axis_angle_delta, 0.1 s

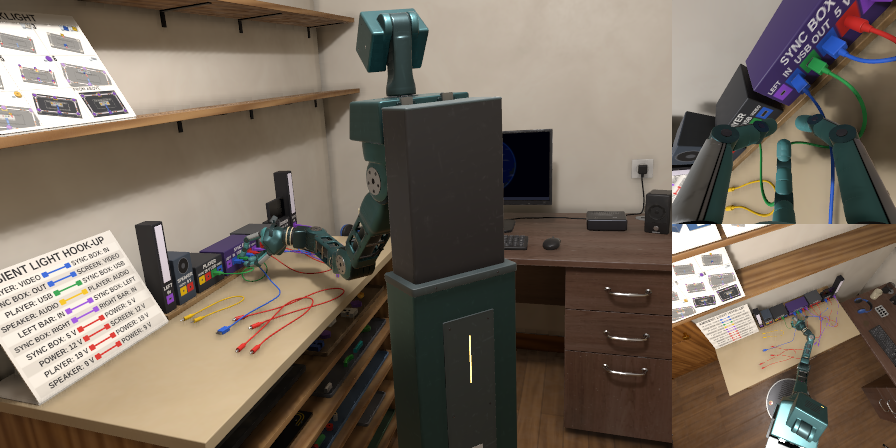R 715 206 901, 54 67 -52, -23 -48 -85, 25, tips 0 -18 152, 21 12 155, -16 9 152. Base. Camera -994 588 1426, 90 -37 -25, -40 -91 -9

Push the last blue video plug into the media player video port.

position: -6.6 2.5 0.5; rotation: -0.14 -0.22 0.97 12.4; gripper: 2.1; thumb: 0.0 0.0 0.0; index: -0.4 -0.3 -0.2; middle: 0.0 0.0 0.0
